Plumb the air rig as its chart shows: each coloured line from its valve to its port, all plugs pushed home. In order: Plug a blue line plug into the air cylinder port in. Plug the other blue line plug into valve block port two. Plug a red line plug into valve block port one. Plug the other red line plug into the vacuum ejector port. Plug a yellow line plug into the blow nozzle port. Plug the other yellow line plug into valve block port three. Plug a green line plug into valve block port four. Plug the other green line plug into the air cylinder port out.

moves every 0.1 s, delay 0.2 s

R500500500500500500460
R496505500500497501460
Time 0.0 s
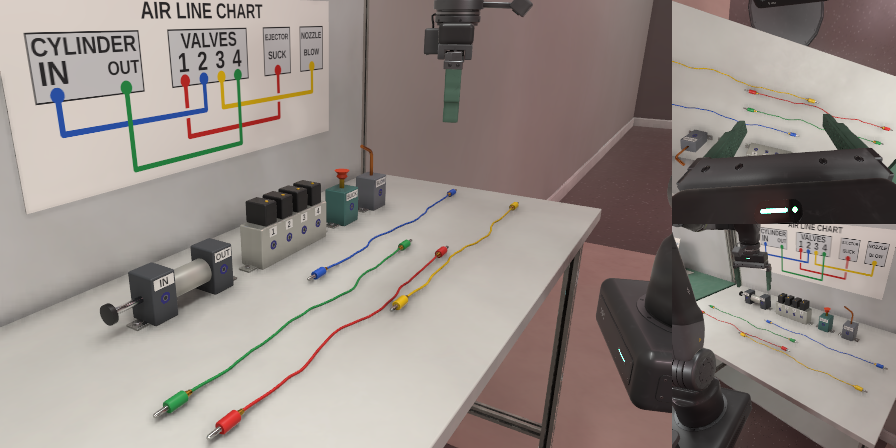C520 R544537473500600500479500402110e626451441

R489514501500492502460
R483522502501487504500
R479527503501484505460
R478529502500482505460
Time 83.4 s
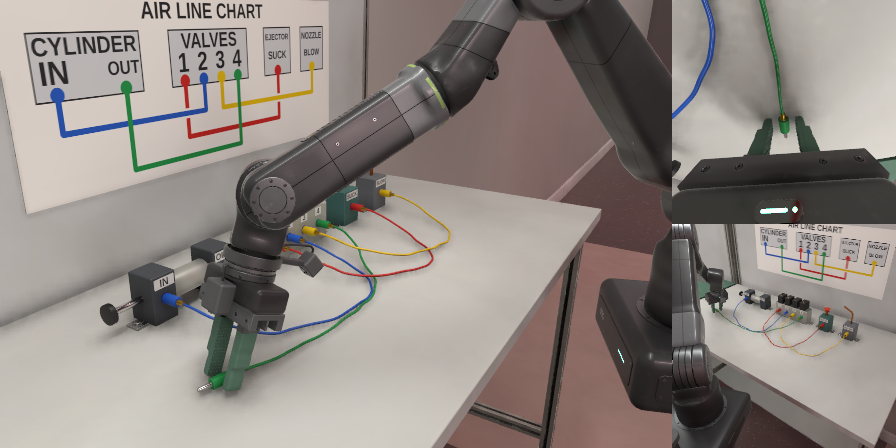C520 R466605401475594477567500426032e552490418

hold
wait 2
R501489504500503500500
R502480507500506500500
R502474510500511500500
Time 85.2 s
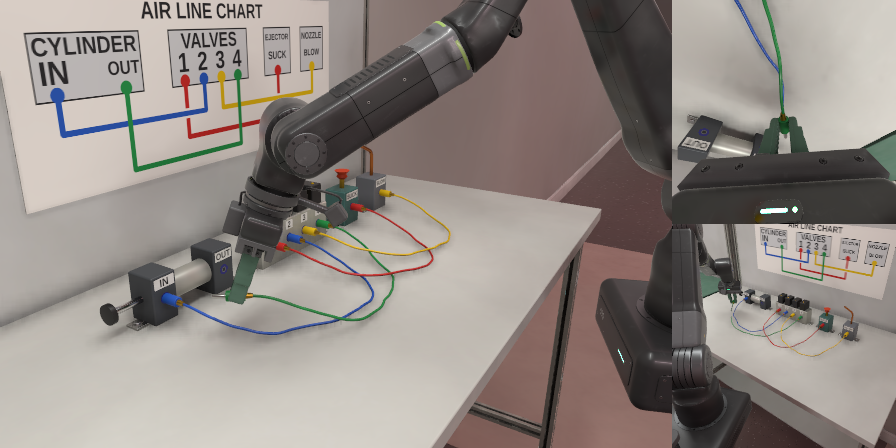C520 R467590429466594499503500400014e561479427

R502500530501518500500
R501502530500518500500
R499505530500518501500
R497508530500518501500
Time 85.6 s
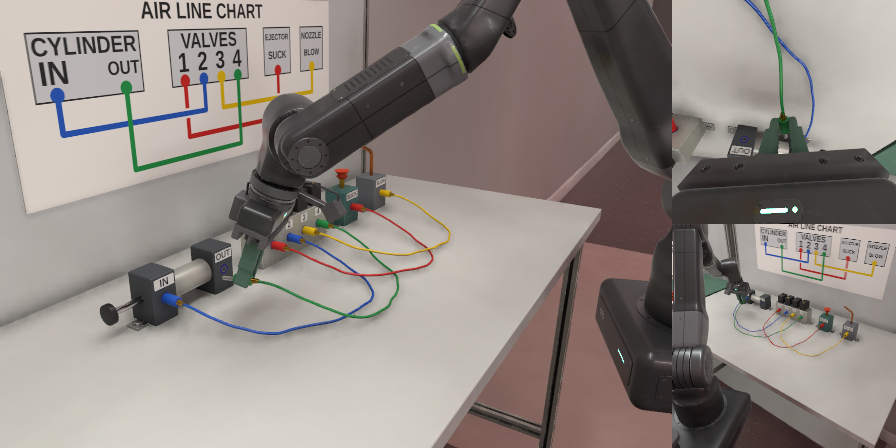C520 R468591442467594508476500403014e560479430

R496510527500517500500
R495510522500512500500
R495510517501507500500
R498505510
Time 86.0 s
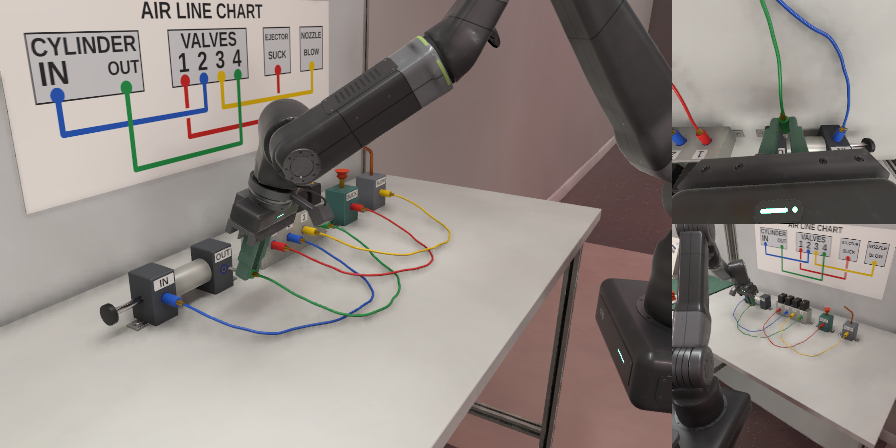C520 R466594454470594516451500413014e556482434

R500502503500501500500
R501499500
hold
hold
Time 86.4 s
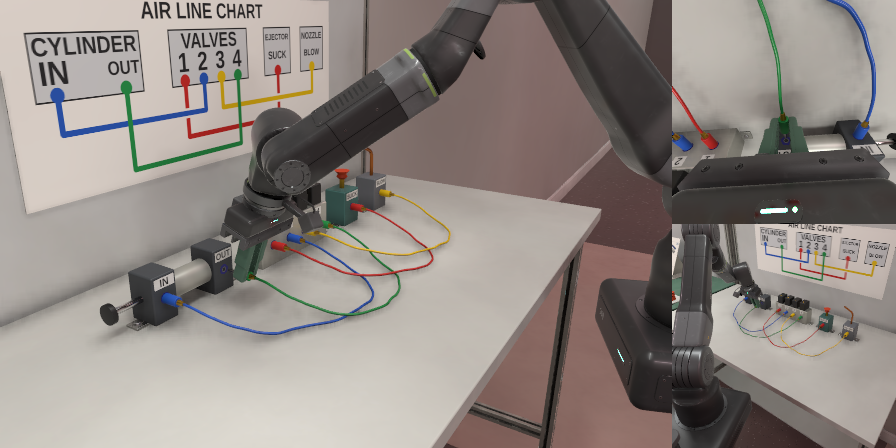C520 R465597459471594519446500416014e553485436

hold
hold
R501499499
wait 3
R499499503
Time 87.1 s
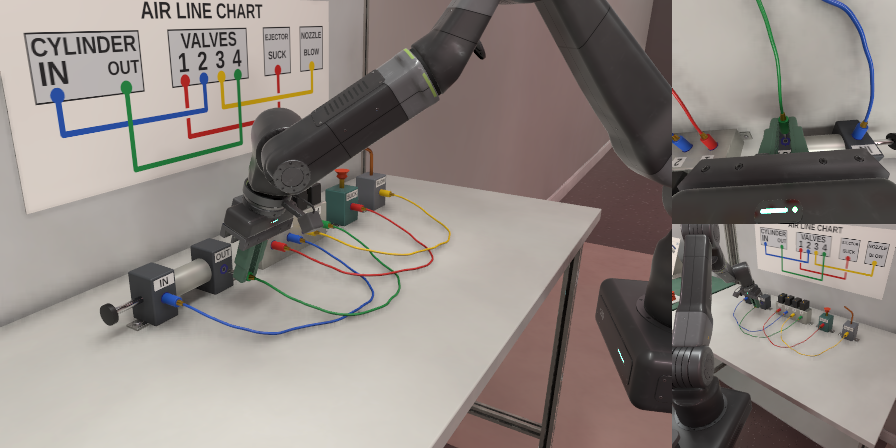C520 R465597459471594519446500416014e553485436

R496498505
R495499505
R495499504
R494499504
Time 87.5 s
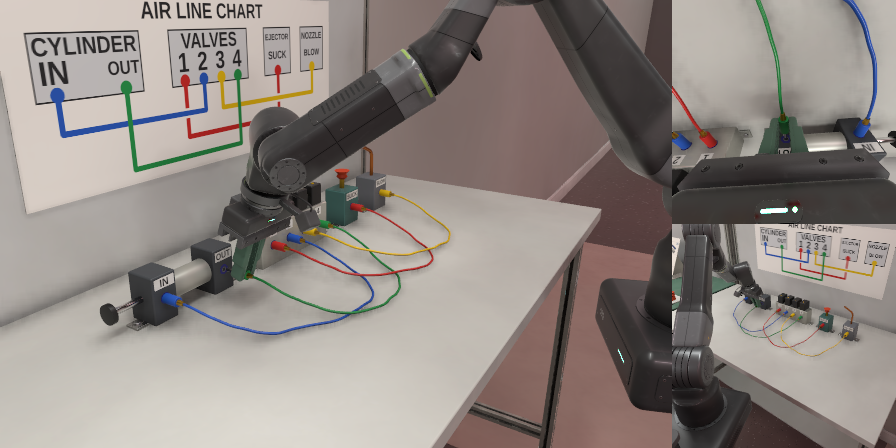C520 R463597460472594518446500416014e553486436

R494499504
R493498505
R492498506
R492498506
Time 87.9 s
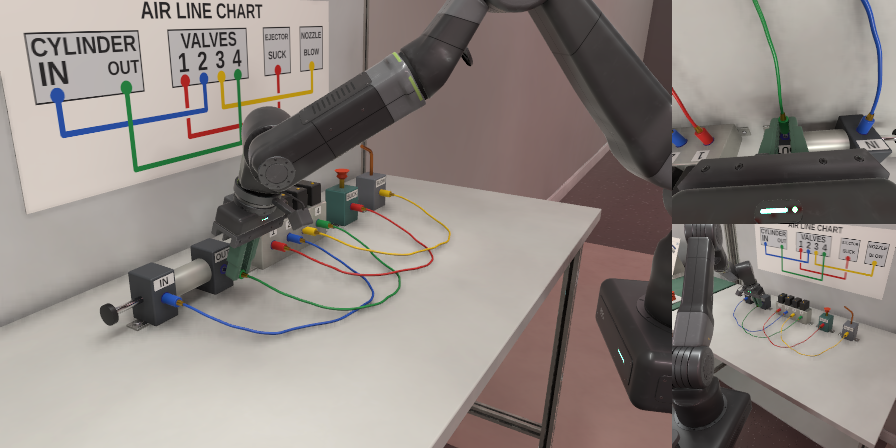C520 R461597461473594518446500416014e551488437

R493498505
R492498506
R491498506
hold
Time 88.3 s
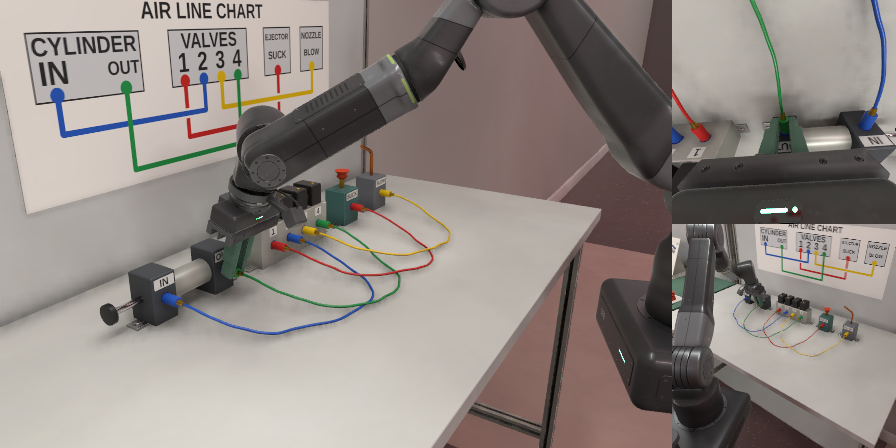C520 R459597462473595518445500416014e550489438

hold
R497498502
R500498501
R502498500
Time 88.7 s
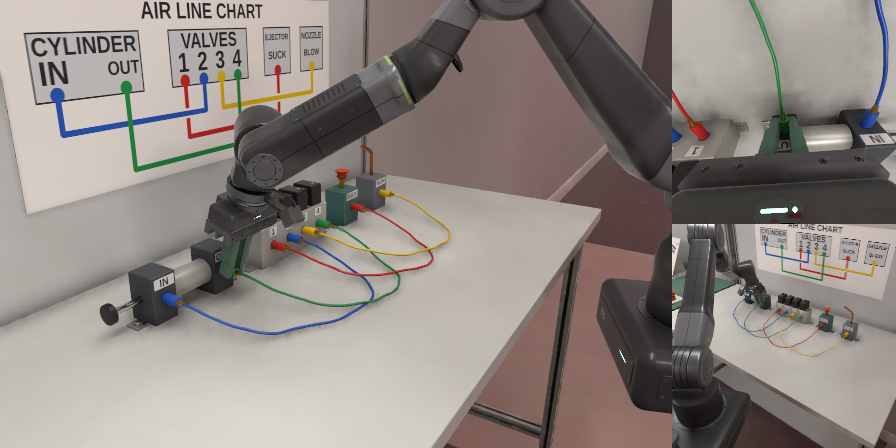C520 R459597463473595518445500416014e549490438

R503498499
hold
hold
R502497500500500500518
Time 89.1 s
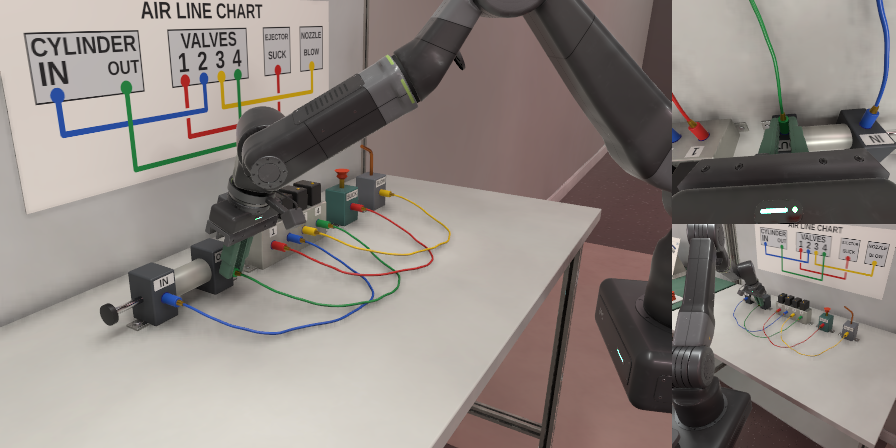C520 R459597463472594518446500416014e550489438

R501497501
hold
hold
R501499500
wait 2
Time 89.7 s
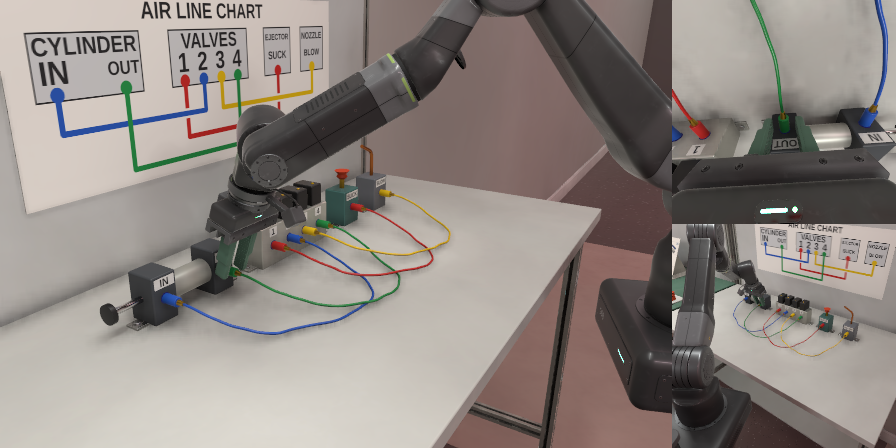C520 R459597463472594518446500416032e550489438

hold
R507490497
R514479492
R521468487
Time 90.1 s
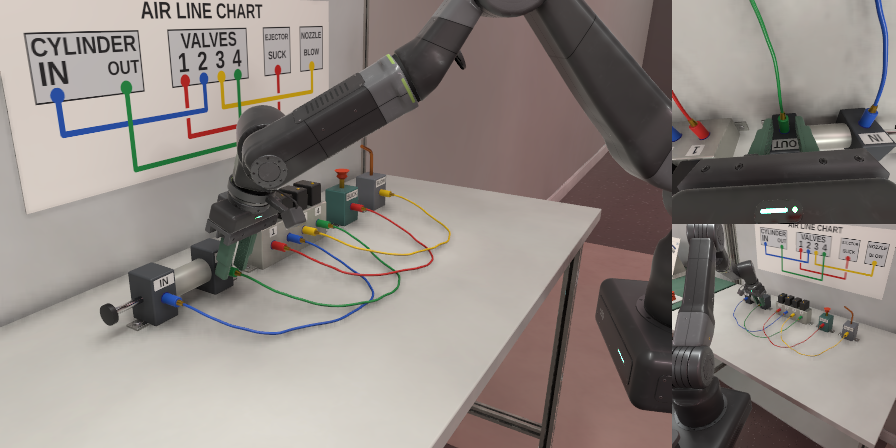C520 R459597463472594518446500416032e550489438

R527464483
R533463479
R536464478
R535467478
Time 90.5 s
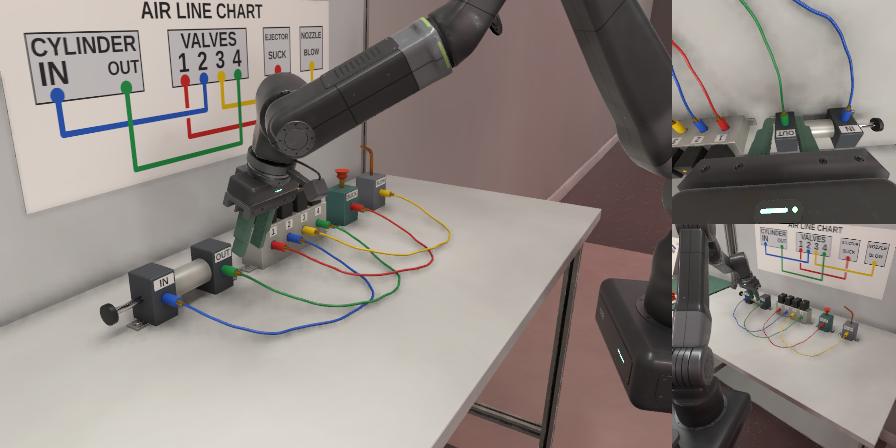C520 R468583456471594519446500416032e560479436

R533471480
R526477484
R519483489
R510491494
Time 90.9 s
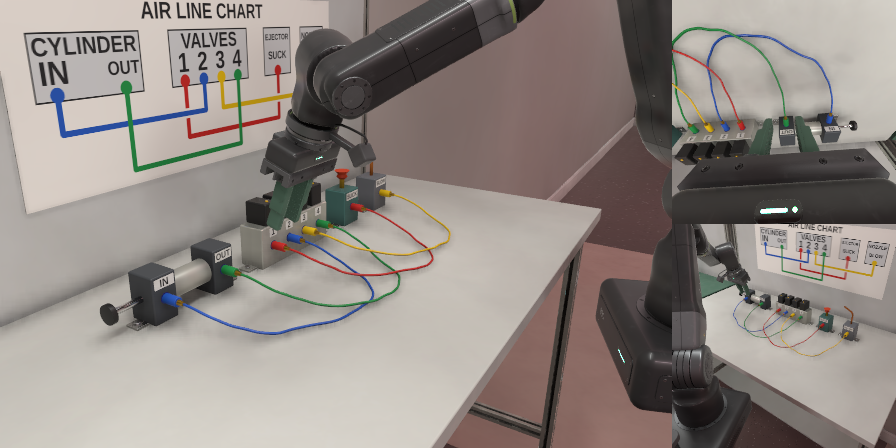C520 R483570447471594519446500416032e576467432

R504497498
hold
hold
hold
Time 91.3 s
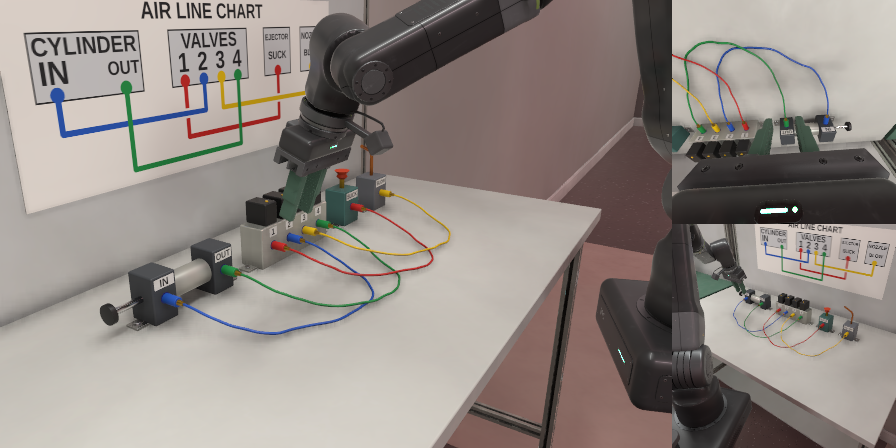C520 R486567445472594519446500416032e581464431

hold
hold
hold
hold
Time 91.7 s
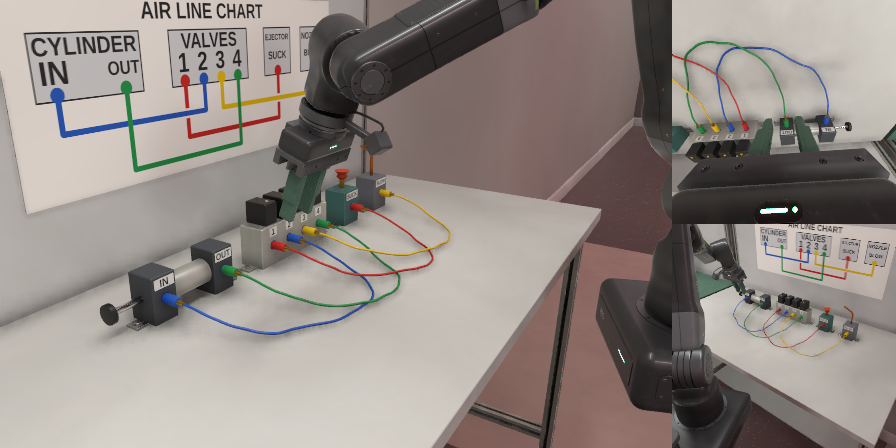C520 R486567445472594519446500416032e581464431

hold
hold
hold
hold
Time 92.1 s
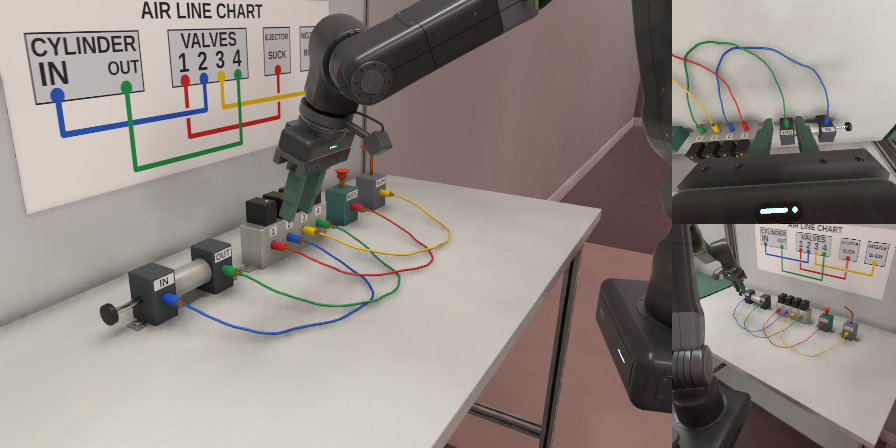C520 R486567445472594518446500416032e581464431

done
